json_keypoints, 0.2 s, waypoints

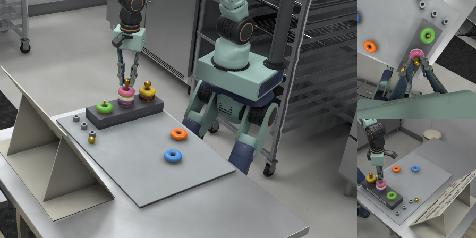R 471 -148 151, 0 0 -100, 43 -91 0, 22. Base. Camera 1871 941 1098, -72 -45 -52, -57 81 9
{"arm": {"points": [471.6, -147.5, 270.6, 462.5, -128.9, 150.6, 480.3, -166.7, 150.6]}, "base": [0.0, 0.0, 0.000]}

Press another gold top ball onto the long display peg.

{"arm": {"points": [471.7, -147.8, 277.4, 467.1, -138.7, 157.4, 475.6, -156.8, 157.4]}, "base": [-0.1, 0.0, 0.000]}
